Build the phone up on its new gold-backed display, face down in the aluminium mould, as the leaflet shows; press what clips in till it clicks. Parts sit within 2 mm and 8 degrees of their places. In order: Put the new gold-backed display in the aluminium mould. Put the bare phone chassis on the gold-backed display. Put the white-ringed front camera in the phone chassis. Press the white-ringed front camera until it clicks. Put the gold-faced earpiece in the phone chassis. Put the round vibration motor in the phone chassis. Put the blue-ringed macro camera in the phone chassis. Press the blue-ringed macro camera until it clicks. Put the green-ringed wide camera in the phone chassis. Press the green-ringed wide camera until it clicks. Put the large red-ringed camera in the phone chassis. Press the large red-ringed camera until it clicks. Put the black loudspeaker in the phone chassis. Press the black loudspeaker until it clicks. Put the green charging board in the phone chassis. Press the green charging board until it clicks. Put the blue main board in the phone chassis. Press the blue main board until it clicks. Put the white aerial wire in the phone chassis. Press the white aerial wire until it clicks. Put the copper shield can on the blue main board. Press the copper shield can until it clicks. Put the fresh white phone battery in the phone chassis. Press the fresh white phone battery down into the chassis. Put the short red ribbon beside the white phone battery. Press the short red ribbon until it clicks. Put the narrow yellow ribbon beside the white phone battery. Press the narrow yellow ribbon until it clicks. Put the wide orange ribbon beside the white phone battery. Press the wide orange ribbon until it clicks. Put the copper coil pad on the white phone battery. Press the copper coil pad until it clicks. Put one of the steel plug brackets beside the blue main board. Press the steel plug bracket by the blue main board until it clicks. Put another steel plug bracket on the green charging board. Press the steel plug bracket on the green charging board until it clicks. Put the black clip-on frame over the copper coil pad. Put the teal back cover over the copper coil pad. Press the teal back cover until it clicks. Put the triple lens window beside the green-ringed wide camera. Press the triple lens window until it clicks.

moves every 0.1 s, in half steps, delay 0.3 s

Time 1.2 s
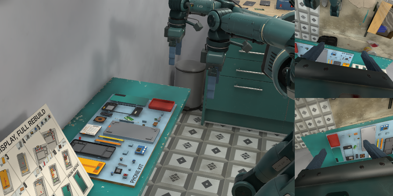C525 R532646648500600500474500403110e583609700 L556635556500600500475500403110e597575493

hold
B501501501
B504505504
B507510507
B511514511
B515519514
B518523517
B520527520
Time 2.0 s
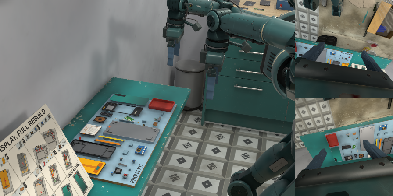C525 R530646645500600500475500403110e580609698 L555635554499600500476500403110e596575491

B522530523
B525532525
B526534526
B527536527
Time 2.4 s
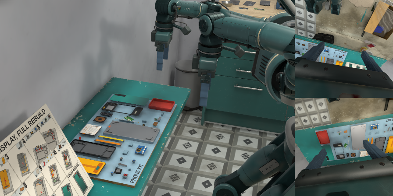C525 R518646631500600500480500402110e565609686 L548635541499600500481500402110e592575481

B528537528
B528537528
B527536528
B527535527
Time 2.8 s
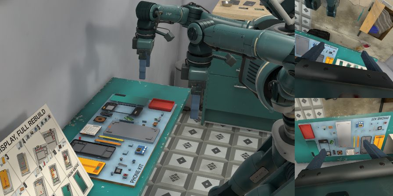C525 R502646609500600500488500401110e544609667 L538635521500600500489500401110e588575464

B526534526
B524532524
B521529522
B519525519
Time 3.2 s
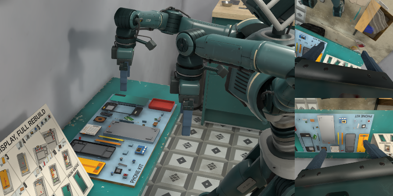C525 R486646583500600500497500400110e523608645 L530635499499600500497500400110e584575447

B517521516
B514517513
B510513510
B506509507
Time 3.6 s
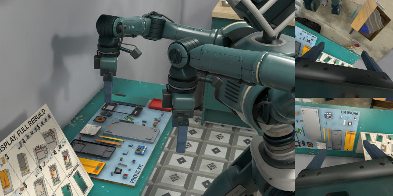C525 R475646561500600500504500400110e508608626 L525635480500600500504500400110e583575432

hold
hold
hold
hold
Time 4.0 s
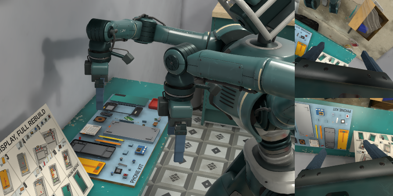C525 R471646550500600500507500400110e501608616 L523635471500600500508500400110e582575425

hold
hold
hold
E495501
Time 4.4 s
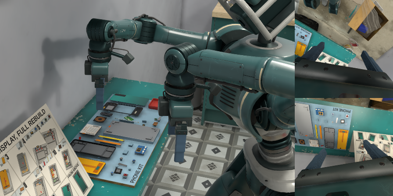C525 R471646551500600500507500400110e501608617 L523635472500600500508500400110e582575426

E475504
E444508
E411513
E386517
E375519
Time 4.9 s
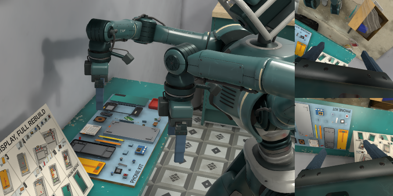C525 R471646551500600500507500400110e501609617 L523635472500600500508500400110e582575425

E379518
E399515
E432510
hold
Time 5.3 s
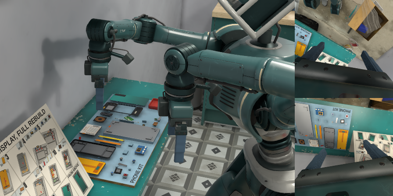C525 R471646551500600500507500400110e501609617 L523635472500600500508500400110e582575425

hold
hold
hold
hold
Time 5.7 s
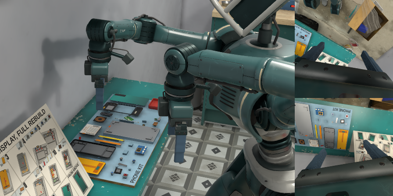C525 R471646551500600500507500400110e501609617 L523635472500600500508500400110e582575425

hold
R498502501500500500474
R495518508500506500500e502500511
R489536516500512500500e503496517
R482558525500518500500
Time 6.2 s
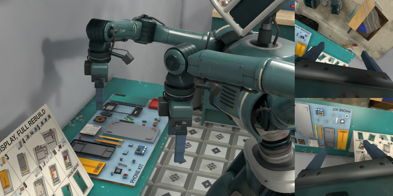C525 R471646551500600500507500400110e501609617 L523635472500600500508500400110e582575425

R476576533500522500500
R473586537500522500500
R473588537500520500500
R473588537498522501500
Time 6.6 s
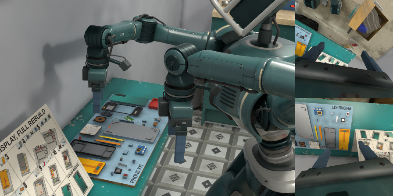C525 R468653554500600500499500400084e502610620 L523635472500600500508500400110e582576425

R472586536498522501500
R474582534500518500500
R477576528500512500500
R478566502500506500500
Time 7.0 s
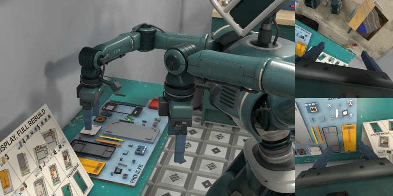C525 R463673562500600500482500402084e503619626 L523635472499600500508500400110e582575425

R478560476
R481552465
R483544468
R486534478
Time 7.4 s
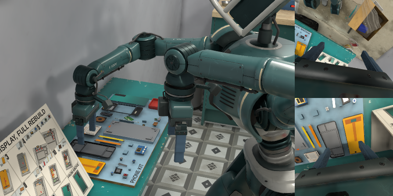C525 R457690567501600500472500404084e503627626 L523635472499600500508500400110e582575425

R491522485
R498512492
R499504498
hold
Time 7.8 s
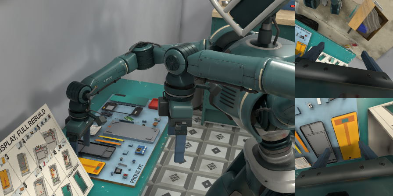C525 R453700561501600500472500404084e502632616 L523635472500600500508500400110e582575425

hold
R500508493
R500520488
R499526487
